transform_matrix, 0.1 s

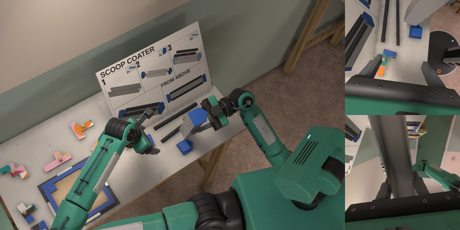R 419 193 176, -26 96 -7, -94 -26 -22, 44. L 413 337 133, 15 -47 -87, -95 -31 0, 90. Base. Camera -168 481 1498, 43 -16 -89, -23 -97 6
right matrix: 0.234 -0.938 -0.256 0.419 -0.005 -0.265 0.964 0.193 -0.972 -0.224 -0.067 0.176; gripper: 0.044
left matrix: 0.268 -0.952 0.149 0.413 -0.827 -0.306 -0.472 0.337 0.495 0.003 -0.869 0.133; gripper: 0.090
base: 0.000 0.000 0.000

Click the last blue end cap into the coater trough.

right matrix: 0.105 -0.949 -0.296 0.413 -0.003 -0.298 0.955 0.199 -0.994 -0.099 -0.034 0.173; gripper: 0.034
left matrix: 0.268 -0.952 0.149 0.413 -0.827 -0.306 -0.472 0.336 0.495 0.004 -0.869 0.133
